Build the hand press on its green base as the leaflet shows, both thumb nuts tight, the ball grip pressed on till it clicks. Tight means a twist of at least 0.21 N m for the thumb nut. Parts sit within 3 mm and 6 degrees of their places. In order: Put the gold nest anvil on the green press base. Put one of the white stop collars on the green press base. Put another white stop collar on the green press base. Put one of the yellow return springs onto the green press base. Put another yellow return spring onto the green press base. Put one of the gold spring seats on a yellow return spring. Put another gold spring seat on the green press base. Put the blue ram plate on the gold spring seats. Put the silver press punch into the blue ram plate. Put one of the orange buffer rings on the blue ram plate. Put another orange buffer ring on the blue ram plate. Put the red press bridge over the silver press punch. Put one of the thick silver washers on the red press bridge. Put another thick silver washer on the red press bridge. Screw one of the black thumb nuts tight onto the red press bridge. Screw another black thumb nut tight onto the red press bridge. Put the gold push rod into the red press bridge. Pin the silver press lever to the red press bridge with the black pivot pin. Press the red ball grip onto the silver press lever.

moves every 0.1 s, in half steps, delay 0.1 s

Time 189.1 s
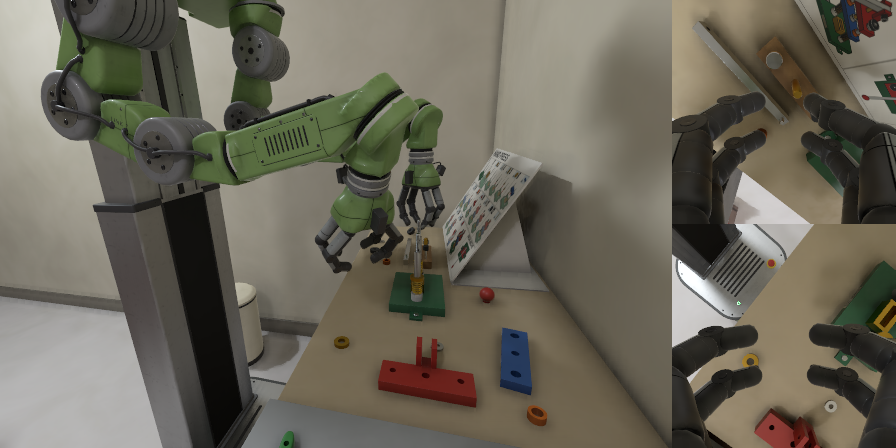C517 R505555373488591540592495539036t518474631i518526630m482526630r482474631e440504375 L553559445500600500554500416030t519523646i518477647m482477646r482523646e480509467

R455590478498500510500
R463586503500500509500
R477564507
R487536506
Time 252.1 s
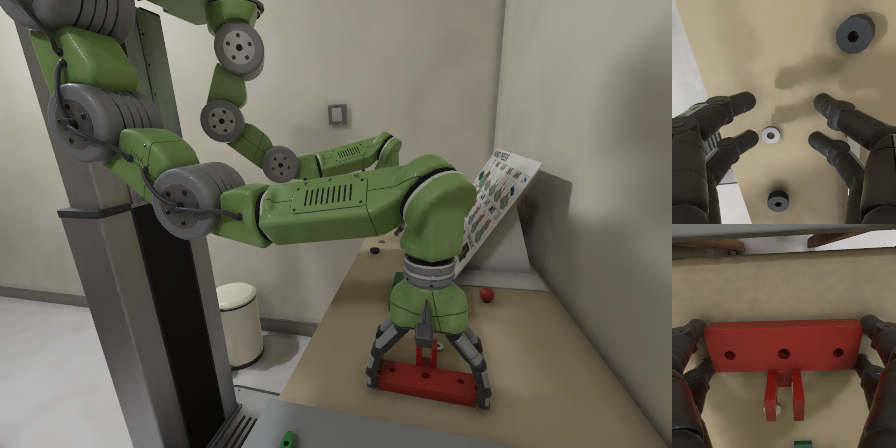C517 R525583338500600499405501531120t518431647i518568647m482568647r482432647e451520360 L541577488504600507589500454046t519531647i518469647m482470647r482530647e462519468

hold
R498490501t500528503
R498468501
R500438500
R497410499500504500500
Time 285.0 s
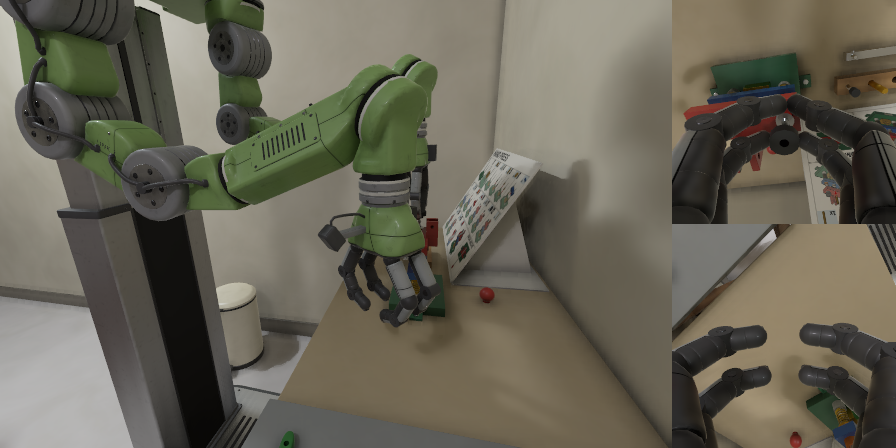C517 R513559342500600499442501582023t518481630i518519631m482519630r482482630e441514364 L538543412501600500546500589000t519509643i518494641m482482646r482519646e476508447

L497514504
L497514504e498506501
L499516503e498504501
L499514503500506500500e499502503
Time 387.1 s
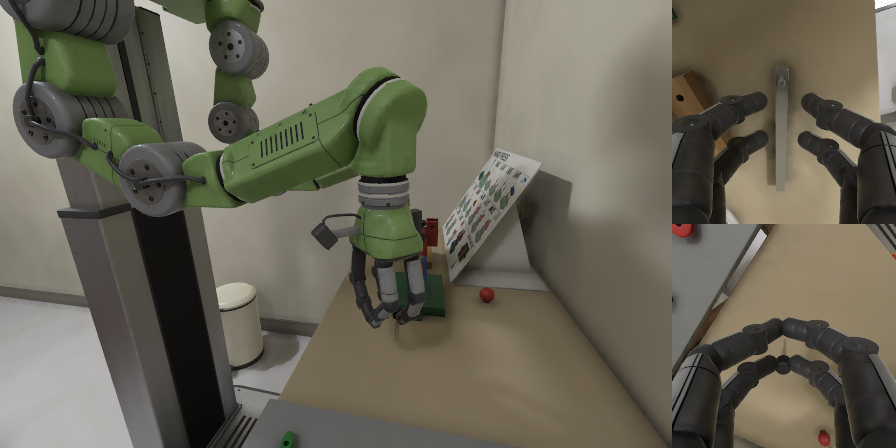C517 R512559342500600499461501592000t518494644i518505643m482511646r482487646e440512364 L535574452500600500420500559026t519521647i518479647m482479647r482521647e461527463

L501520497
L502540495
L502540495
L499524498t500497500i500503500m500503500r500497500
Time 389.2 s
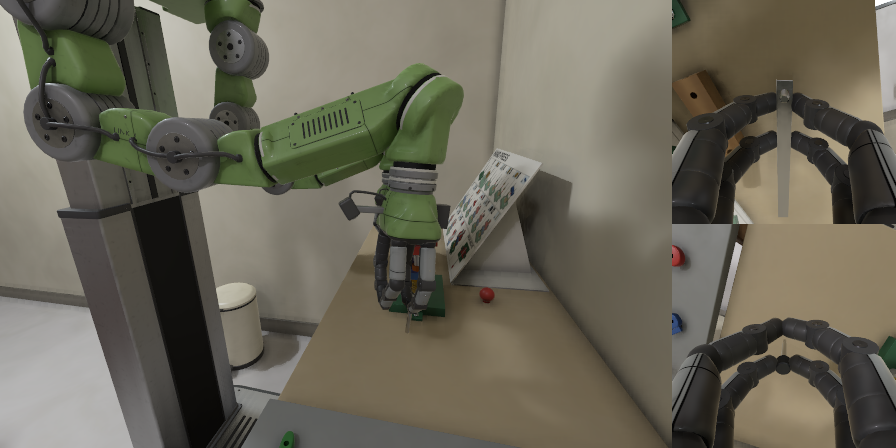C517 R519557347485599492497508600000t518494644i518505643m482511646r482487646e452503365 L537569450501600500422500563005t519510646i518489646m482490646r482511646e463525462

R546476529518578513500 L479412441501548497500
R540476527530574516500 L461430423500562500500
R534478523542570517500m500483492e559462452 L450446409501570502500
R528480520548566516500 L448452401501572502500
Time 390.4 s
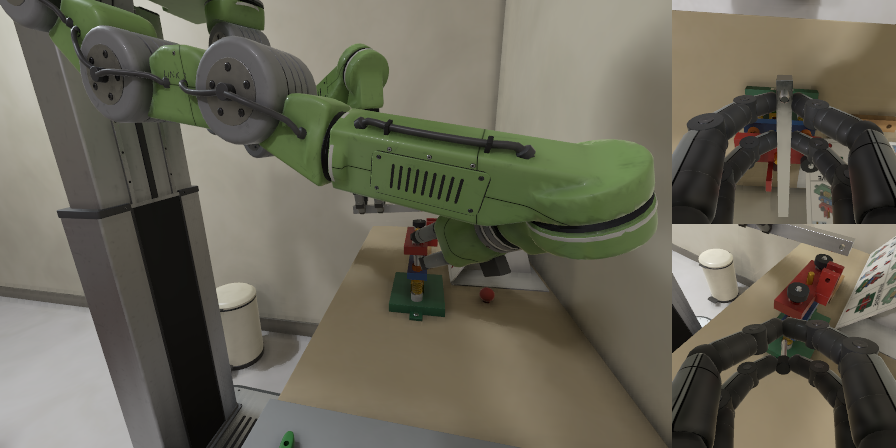C517 R536545364487542590598489519000t518494644i518505643m482511646r482487646e479491340 L517538406503600499528500596005t519510646i518489646m482490646r482511646e460501453

R498496528557552534500e437576512
R499496534549550540500e420590536 L497498504497500499500
R500496540537540542500
R506496544523528538500
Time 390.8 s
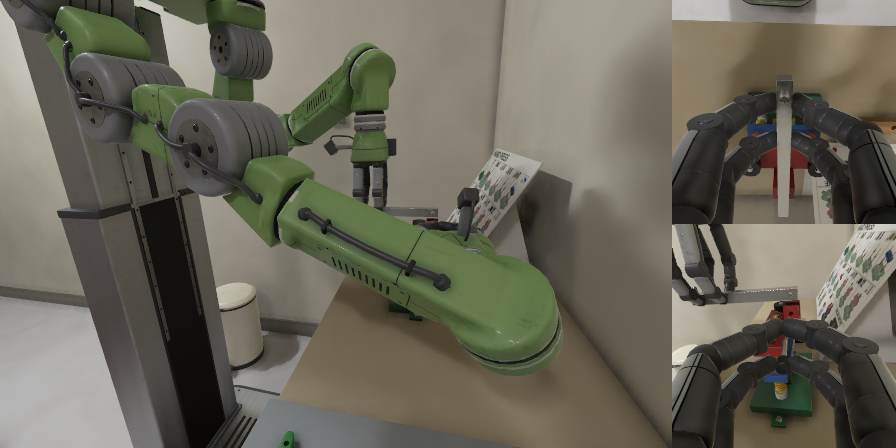C517 R539542370519502598597517480000t518494644i518505643m482511646r482487646e464507344 L517538405500600500530500595005t519510646i518489646m482490646r482511646e461500453

R509500545511516526500
R510500538504506512500
R507500523
hold
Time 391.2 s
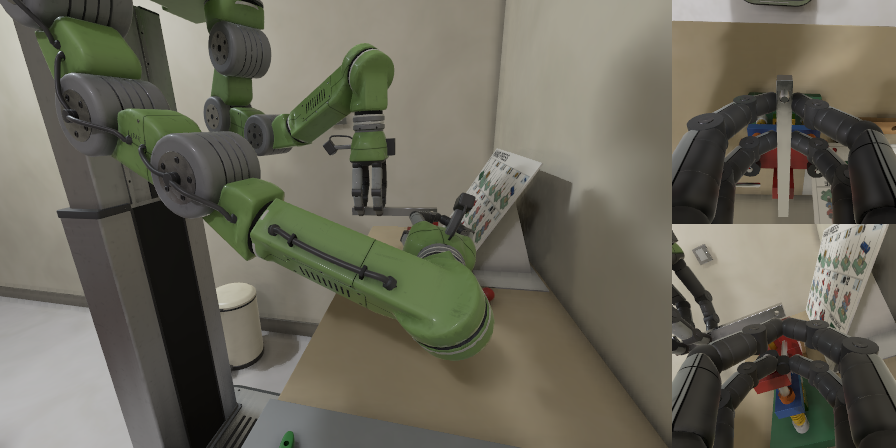C517 R541542378529500596590534473000t518494644i518505643m482511646r482487646e460510349 L517538405500600500530500596005t519510646i518489646m482490646r482511646e461500452

hold
hold
hold
R496498502
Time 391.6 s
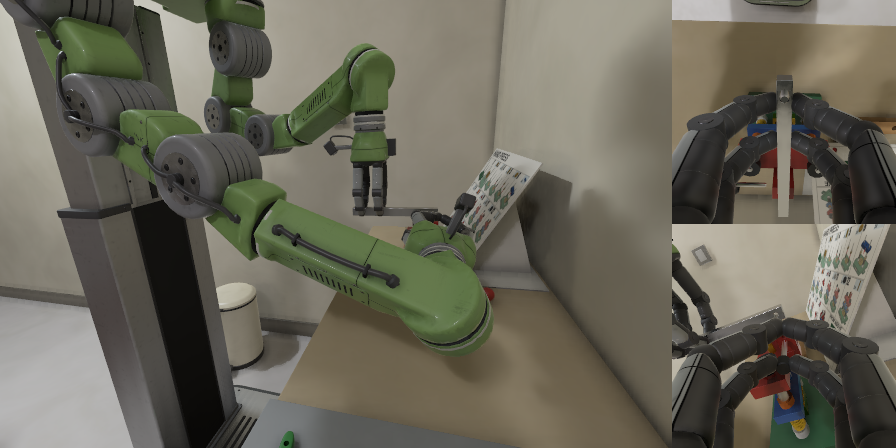C517 R541542379529499596590534473000t518494644i518505643m482511646r482487646e460510349 L517538405500600500530500596005t519510646i518489646m482490646r482511646e461500453

hold
L499500503
L499506503502502499500
L499510503
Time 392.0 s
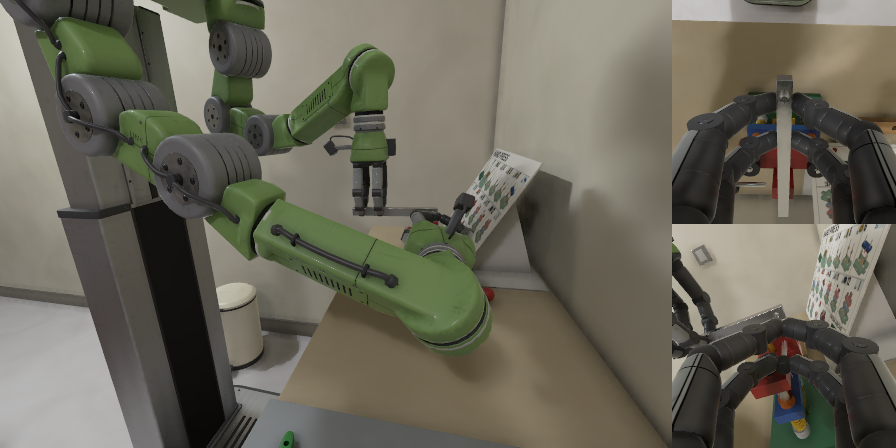C517 R541542379529499596590534473000t518494644i518505643m482511646r482487646e459510349 L517539405500600500530500595005t519510646i518489646m482490646r482511646e461500453

L499512503
L499512503
L499516503
L499518503
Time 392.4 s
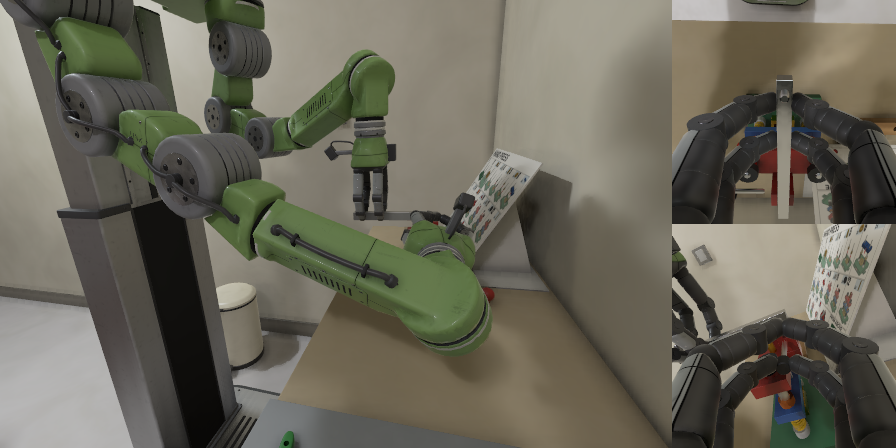C517 R541542379529499596590534473000t518494644i518505643m482511646r482487646e459510349 L517542406501600501530499595005t519510646i518489646m482490646r482511646e460502453

L498518501
L496516502
hold
hold
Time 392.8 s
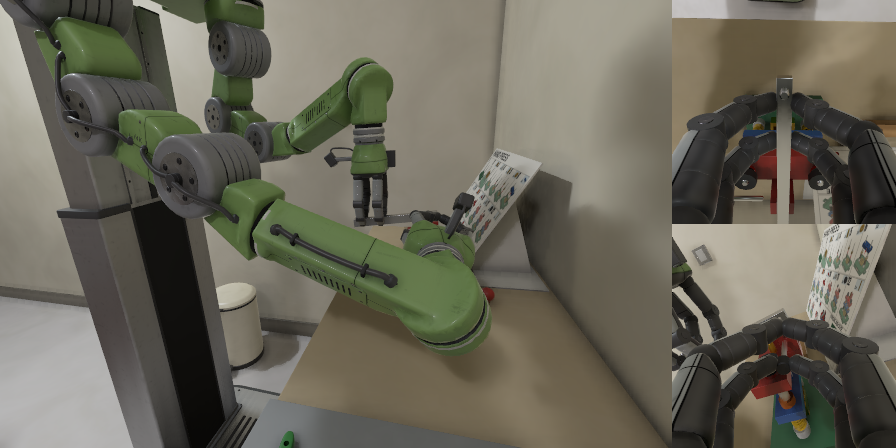C517 R541542379529499596590534473000t518494644i518505643m482511646r482487646e459510349 L517544406502600500530499595005t519510646i518489647m482490645r482511646e460504453

hold
L498498501501502506500t500474485m500535479
L499494503502502508500
L499490503503500510500
L498490501503500510500
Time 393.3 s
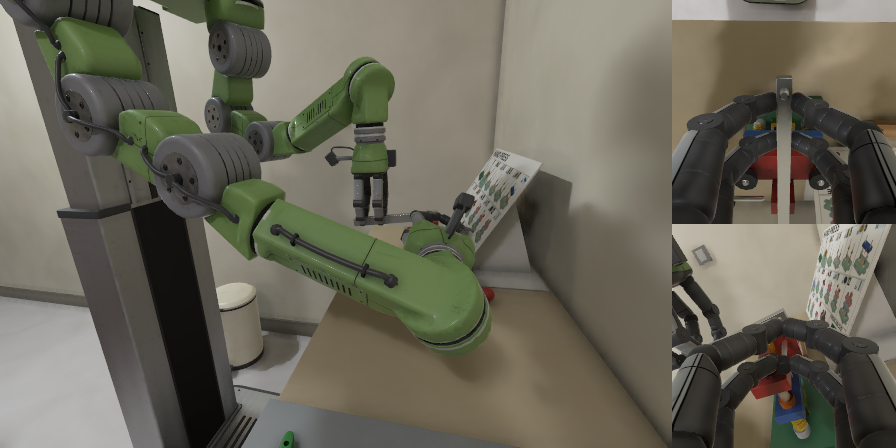C517 R541542379529499596590534473000t518494644i518505643m482511646r482487646e460510349 L517543406500600501531499595005t519510646i518489647m482490645r482511646e461503453

L498492501501500511500
L498492501502500513500
L498492501503500514500
L500490500504500512500
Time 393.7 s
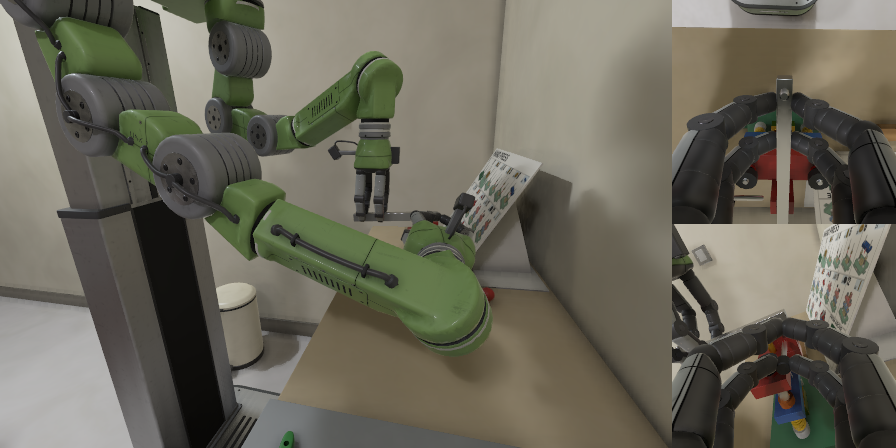C517 R541542379529499596590534473000t518494644i518505643m482511646r482487646e459510349 L517541406494600502531500595005t519510646i518489647m482490645r482511646e463500451

L500494500502500508500
hold
hold
L496500502
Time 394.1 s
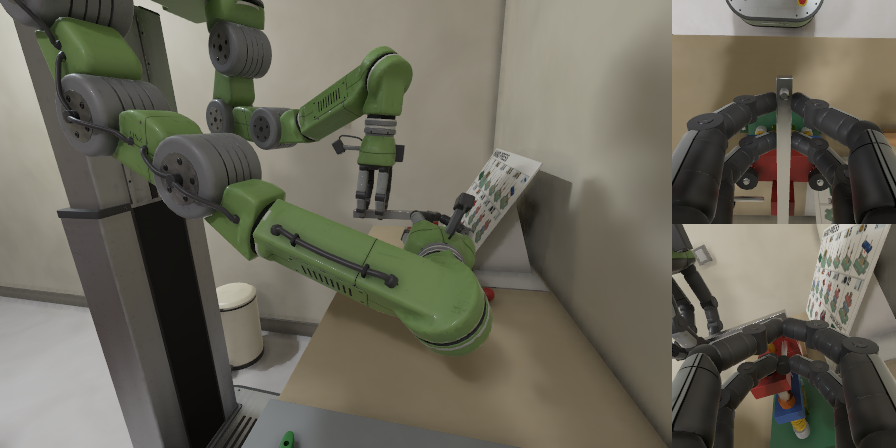C517 R541542379529499596590534473000t518494644i518505643m482511646r482487646e459510349 L517540406489599503530501595005t519510646i518489647m482490645r482511646e465496450

L496502502498502501500
hold
L498502501
L498504501
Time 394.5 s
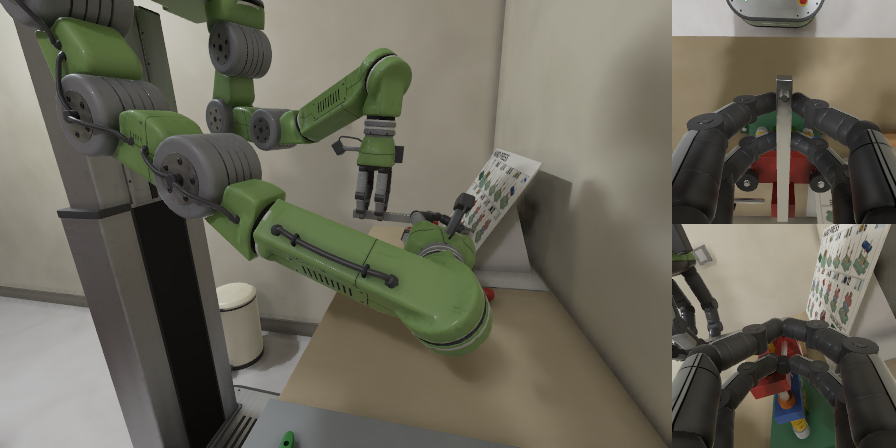C517 R541542379529499596590534473000t518494644i518505643m482511646r482487646e459510349 L517541406489599502531501595005t519510646i518489646m482490646r482511646e465497450

L498506501
hold
hold
hold
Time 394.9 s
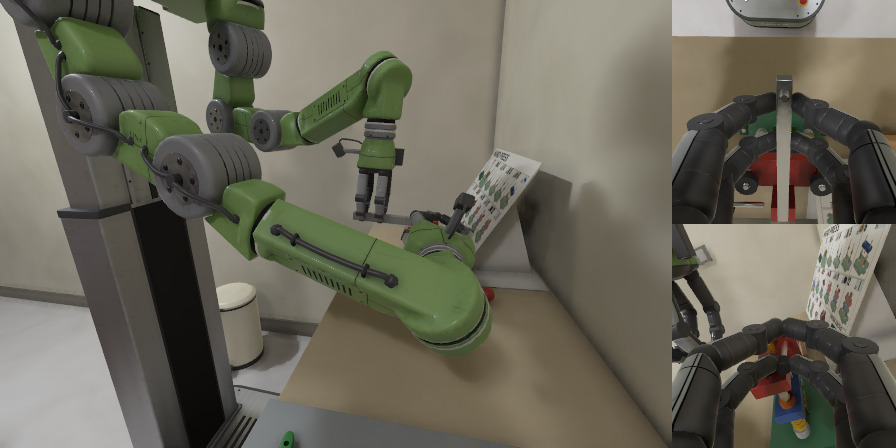C517 R541542379529499596590534473000t518494644i518505643m482511646r482487646e459510349 L517542406489599502531501595005t519510646i518489646m482490646r482511646e465498450

R501498502503496501500 L497502499499500498500
R504496503504494500500 L496506500499500494500
R504496504504494498500 L496508502498500492500
R501498506 L496508502499500494500
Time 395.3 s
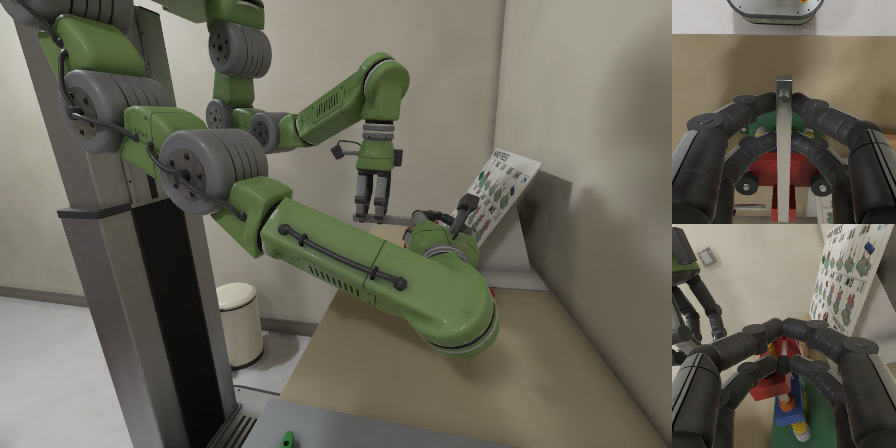C517 R542542379526497597591534476000t518494644i518505643m482511646r482487646e462509348 L517543405491600502531501595005t519510646i518489646m482490646r482511646e464499450

L496506502499500494500
R497498504 L496504502499500494500
L496502502
L496500502499500498500
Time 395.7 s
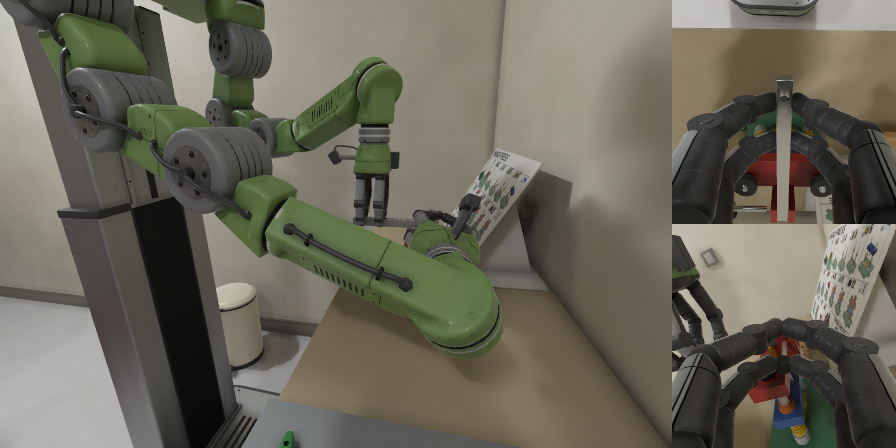C517 R542542379525497597591534477000t518494644i518505643m482511646r482487646e463509348 L517544406495600501531500595005t519510646i518489646m482490646r482511646e462502452

hold
hold
R497500504500502500500 L500500500
hold
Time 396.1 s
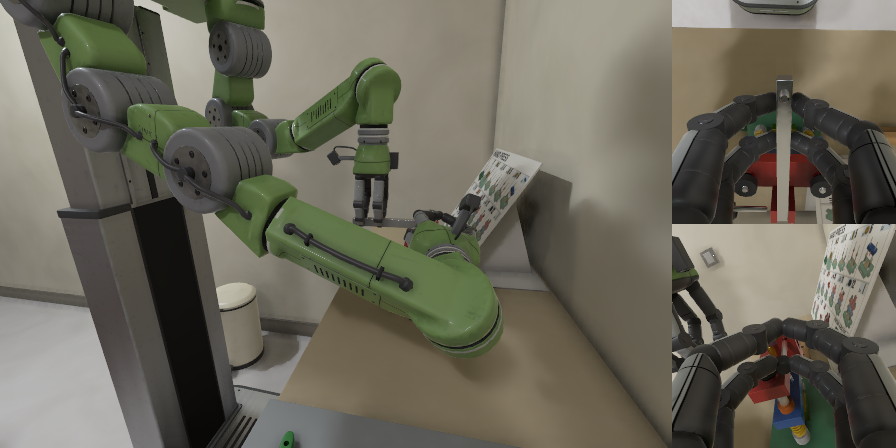C517 R542542379525497597591534477000t518494644i518505643m482511646r482487646e463509348 L517544406496600501531500595005t519510646i518489646m482490646r482511646e462503452

R496500506
R498498505
R499498507
R500496509
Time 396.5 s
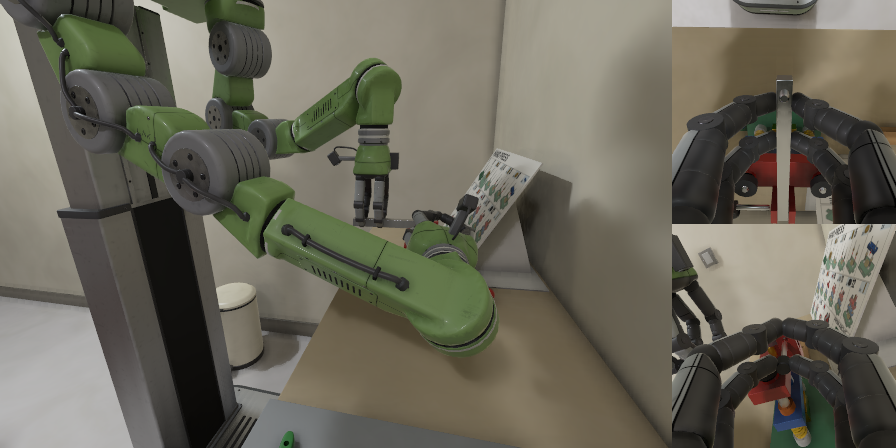C517 R542542380526497597591534477000t518494644i518505643m482511646r482487646e462509349 L517544406496600501531500595005t519510646i518489646m482490646r482511646e462503452

R500498509
R500498509
R500500509
R501498511
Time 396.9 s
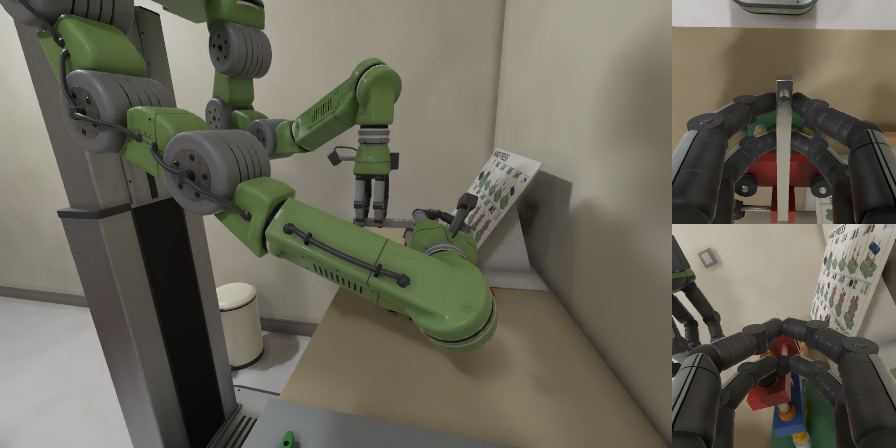C517 R543542382526497597591534477000t518494644i518505643m482511646r482487646e462509350 L517544405496600501531500595005t519510646i518489646m482490646r482511646e462503452

R501500511
R500500509
R499500507
hold
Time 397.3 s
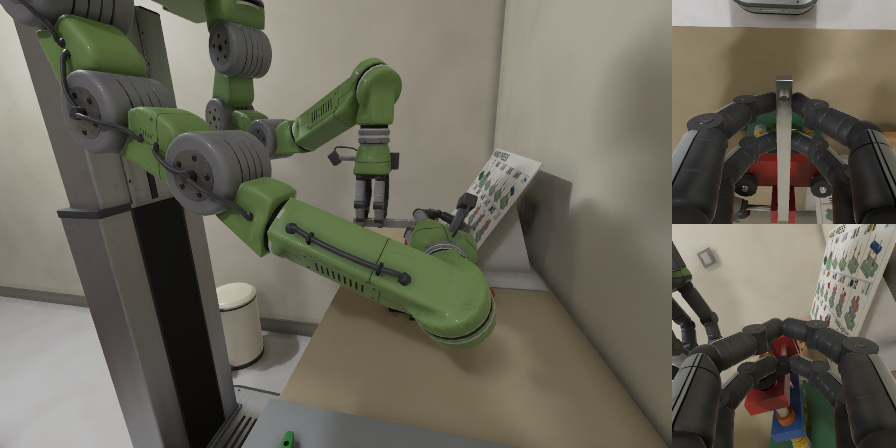C517 R543542383526497597591534477000t518494644i518505643m482511646r482487646e463510350 L517544405496600501530500595005t519510646i518489646m482490646r482511646e462503452

hold
hold
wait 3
R497496504
hold
